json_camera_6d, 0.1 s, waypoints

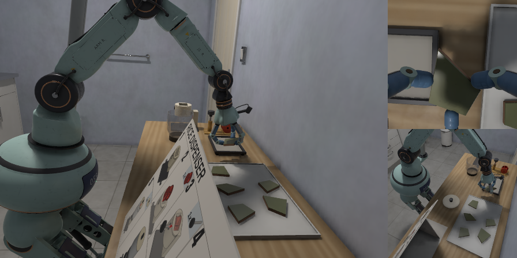R 144 52 974, 20 90 38, -37 43 -82, 49, tips 0 -33 138, 29 16 134, -29 15 134. Base. Camera 419, 7 -95 -32
{"arm": {"position": [0.144, 0.052, 0.974], "rotation": [0.907, -0.026, -0.420, -0.368, 0.431, -0.824], "gripper": 0.049, "thumb": [0.000, -0.033, 0.138], "index": [0.029, 0.016, 0.134], "middle": [-0.029, 0.015, 0.134]}, "base": [0.000, 0.000, 0.000]}

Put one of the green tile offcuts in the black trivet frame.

{"arm": {"position": [0.122, 0.055, 1.035], "rotation": [0.996, 0.082, -0.045, -0.073, 0.372, -0.925], "gripper": 0.035, "thumb": [0.000, -0.031, 0.137], "index": [0.024, 0.013, 0.133], "middle": [-0.023, 0.013, 0.132]}, "base": [0.000, 0.000, 0.000]}
